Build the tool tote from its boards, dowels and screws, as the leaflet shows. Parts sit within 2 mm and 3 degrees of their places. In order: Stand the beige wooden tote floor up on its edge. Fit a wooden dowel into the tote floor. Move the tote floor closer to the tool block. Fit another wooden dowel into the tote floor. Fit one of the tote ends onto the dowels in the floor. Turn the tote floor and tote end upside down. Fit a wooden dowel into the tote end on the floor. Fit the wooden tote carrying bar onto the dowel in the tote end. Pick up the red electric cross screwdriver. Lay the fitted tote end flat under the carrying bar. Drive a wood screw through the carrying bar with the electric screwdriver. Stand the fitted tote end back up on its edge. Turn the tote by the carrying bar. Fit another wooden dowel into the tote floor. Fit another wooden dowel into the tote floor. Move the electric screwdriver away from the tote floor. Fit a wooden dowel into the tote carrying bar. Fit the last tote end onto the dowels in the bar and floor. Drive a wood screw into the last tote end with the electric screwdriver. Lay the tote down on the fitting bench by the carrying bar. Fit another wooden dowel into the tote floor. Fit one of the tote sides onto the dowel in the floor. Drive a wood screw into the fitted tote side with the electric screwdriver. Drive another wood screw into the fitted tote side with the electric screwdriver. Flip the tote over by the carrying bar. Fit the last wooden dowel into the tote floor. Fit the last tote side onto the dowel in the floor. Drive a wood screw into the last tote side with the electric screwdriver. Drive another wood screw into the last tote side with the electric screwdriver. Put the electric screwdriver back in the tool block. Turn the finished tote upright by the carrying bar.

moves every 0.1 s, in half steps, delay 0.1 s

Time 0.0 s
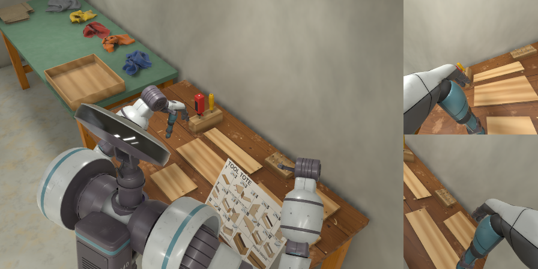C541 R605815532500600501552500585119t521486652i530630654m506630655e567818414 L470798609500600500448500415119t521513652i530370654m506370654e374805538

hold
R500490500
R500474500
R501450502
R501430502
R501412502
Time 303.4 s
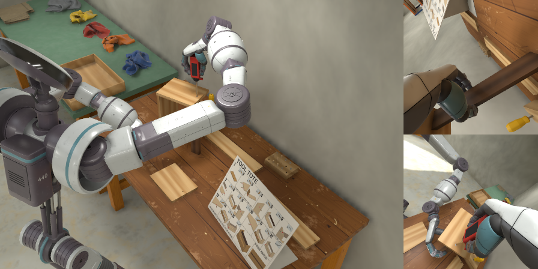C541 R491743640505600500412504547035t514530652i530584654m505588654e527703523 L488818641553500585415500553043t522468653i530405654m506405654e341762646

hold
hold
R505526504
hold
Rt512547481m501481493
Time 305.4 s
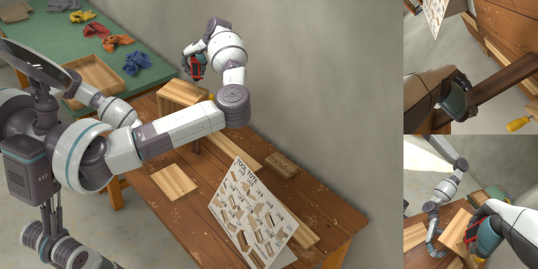C541 R490743641504600500411504546034t508530651i530581653m507589654e527704524 L488818641553500585415500553043t522468653i530405654m506405654e341762646

hold
hold
hold
R506526501
Lt506454481m501517495
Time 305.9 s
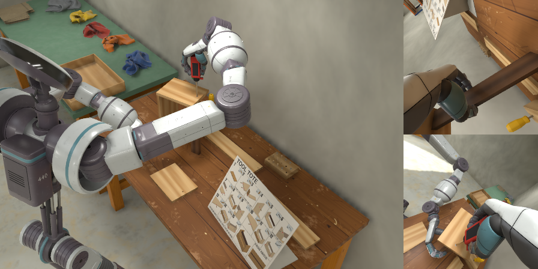C541 R490743641504600500411504546034t508530651i530581653m507589654e527704524 L488818641553500585415500553043t522468653i530405654m506405654e341762646

hold
R505526504
hold
hold
hold
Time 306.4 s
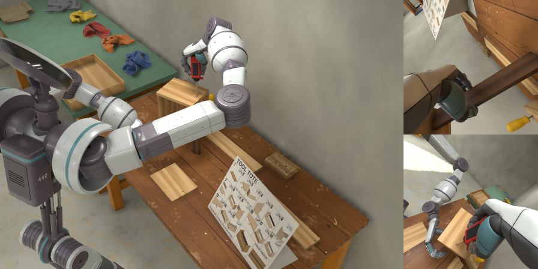C541 R490743641504600500411504546034t507530651i530581653m507589654e527704524 L488818641553500585415500553043t522468653i530405654m506405654e341762646

hold
hold
hold
hold
hold
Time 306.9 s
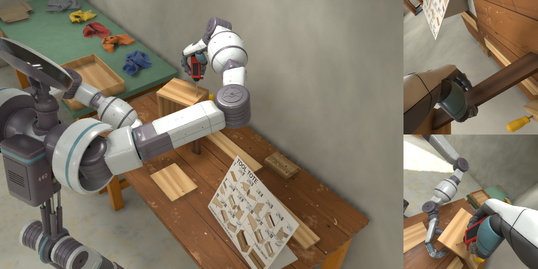C541 R490743641504600500411504546034t507530651i530580653m507589654e527704524 L488818641553500585415500553043t522469653i530405654m506405654e341762646

hold
hold
hold
hold
hold
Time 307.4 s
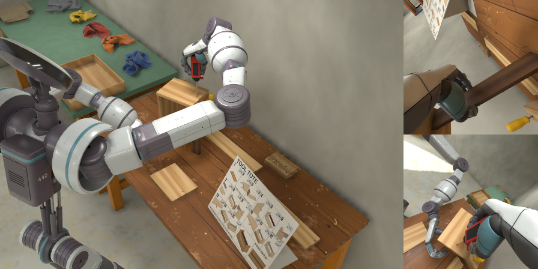C541 R490743641504600500411504546034t506530651i530580653m507589654e527704524 L488818641553500585415500553043t522469653i530405654m506405654e341762646

R506508501
R506492501
R504476502
R501462502
R500456500t510548481m500483495
